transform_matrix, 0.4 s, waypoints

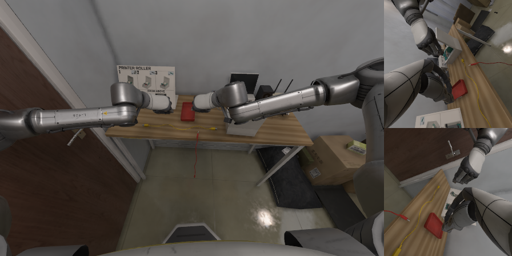R 636 -76 1084, 56 -7 -83, 17 98 3, 0, tips 19 46 120, 20 57 122, 7 49 67, -11 47 61. L 639 106 1083, 55 5 -84, -14 99 -3, 0, tips 19 -46 122, 23 -55 124, 7 -47 71, -11 -45 63. Base. Head -3 48. Camera 135 -4 1519, 67 -3 -75, -5 -100 0
right matrix: -0.812 0.170 0.559 0.636 0.159 0.985 -0.069 -0.076 -0.562 0.033 -0.827 1.084; gripper: 0.000; thumb: 0.019 0.046 0.120; index: 0.020 0.057 0.122; middle: 0.007 0.049 0.067; ring: -0.011 0.047 0.061
left matrix: -0.827 -0.137 0.546 0.639 -0.133 0.990 0.047 0.106 -0.547 -0.034 -0.836 1.083; gripper: 0.000; thumb: 0.019 -0.046 0.122; index: 0.023 -0.055 0.124; middle: 0.007 -0.047 0.071; ring: -0.011 -0.045 0.063
base: 0.000 0.000 0.000
head: -0.052 0.838

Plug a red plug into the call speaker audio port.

right matrix: -0.818 0.141 0.558 0.635 0.138 0.989 -0.048 -0.081 -0.559 0.038 -0.828 1.084; thumb: 0.020 0.055 0.117; index: 0.022 0.048 0.118; middle: 0.007 0.049 0.068; ring: -0.011 0.047 0.060
left matrix: -0.831 -0.102 0.547 0.636 -0.104 0.994 0.028 0.100 -0.546 -0.033 -0.837 1.084; thumb: 0.020 -0.058 0.117; index: 0.022 -0.045 0.117; middle: 0.007 -0.049 0.068; ring: -0.011 -0.046 0.061
